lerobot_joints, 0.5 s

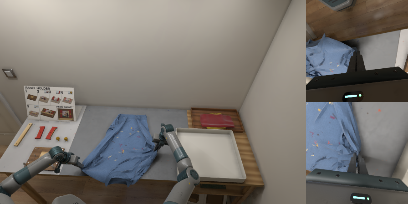R joints 60 31 -52 66 -108 89 -154, 732 -250 46, 0 27 -96, -1 -96 -27, 7. L joints 42 54 -51 113 -114 77 -137, 571 268 47, 20 -28 -94, 12 96 -26, 2. Torso joints 737. Base. Camera -80 -245 1349, 71 2 -70, 5 -100 2
{"right_j1.pos": 59.5, "right_j2.pos": 30.7, "right_j3.pos": -52.4, "right_j4.pos": 66.0, "right_j5.pos": -107.9, "right_j6.pos": 89.4, "right_j7.pos": -154.2, "right_grip.pos": 5, "left_j1.pos": 41.9, "left_j2.pos": 53.6, "left_j3.pos": -51.0, "left_j4.pos": 113.0, "left_j5.pos": -113.5, "left_j6.pos": 77.4, "left_j7.pos": -137.1, "left_grip.pos": 2, "t1.pos": 737.3, "forward.pos": 0.0, "left.pos": 0.0, "turn_left.pos": 0.0}

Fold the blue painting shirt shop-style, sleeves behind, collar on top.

{"right_j1.pos": 59.2, "right_j2.pos": 30.0, "right_j3.pos": -53.8, "right_j4.pos": 64.7, "right_j5.pos": -109.6, "right_j6.pos": 88.4, "right_j7.pos": -154.4, "right_grip.pos": 4, "left_j1.pos": 41.9, "left_j2.pos": 53.6, "left_j3.pos": -51.0, "left_j4.pos": 113.0, "left_j5.pos": -113.5, "left_j6.pos": 77.5, "left_j7.pos": -137.1, "left_grip.pos": 1, "t1.pos": 737.3, "forward.pos": 0.1, "left.pos": 0.0, "turn_left.pos": 0.0}
